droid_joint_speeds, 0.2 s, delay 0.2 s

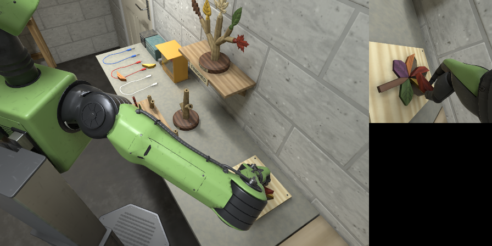R joints -48 73 91 -27 64, 287 -600 98, -11 -41 -91, 99 -15 -5, 9, tips 14 30 123, 15 64 125, 6 45 63, -10 43 56. Torso joints 896. Base. Camera -203 -454 986, 60 22 -77, 34 -94 0

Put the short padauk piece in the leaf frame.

[0.02, -0.04, -0.22, 0.38, -0.04, 1.00, 0.000, 0.000, 0.000, 0.000, 0.000, 0.000, 0.000, 0.000, 0.000, 0.000, 0.000, 0.000, 0.000, 0.000, 0.000, 0.00]
